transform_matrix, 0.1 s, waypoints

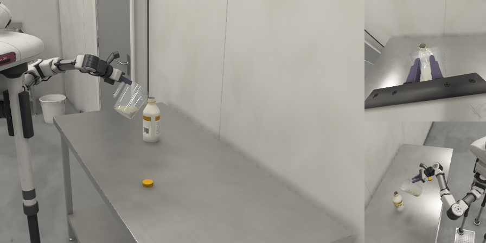R 660 -331 346, 76 -40 -51, -46 -89 1, 22. Camera -1137 -1161 899, 89 28 -35, 31 -95 3
matrix: 0.459 -0.462 0.759 0.660 -0.233 -0.887 -0.399 -0.331 0.857 0.006 -0.515 0.346; gripper: 0.022

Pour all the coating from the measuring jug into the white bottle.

matrix: 0.470 -0.452 0.758 0.666 -0.234 -0.892 -0.387 -0.330 0.851 0.004 -0.525 0.350; gripper: 0.000
